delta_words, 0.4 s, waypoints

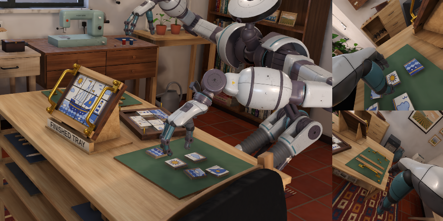R -103 399 2404, 0 100 0, -84 0 -55, 119, tips 21 -14 152, 30 130 154, 6 130 155. L 86 619 1433, 0 100 -1, 79 1 62, 68, tips 22 -14 153, 30 -102 155, 6 -102 154. Base. Camera 693, 2 32 95, 100 -8 0

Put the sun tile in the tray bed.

Rt500500500i500500500m500500500 L right 2 down 27 near 7 tipaway 0 open 1t500500500i500500500m500500500 B500500500
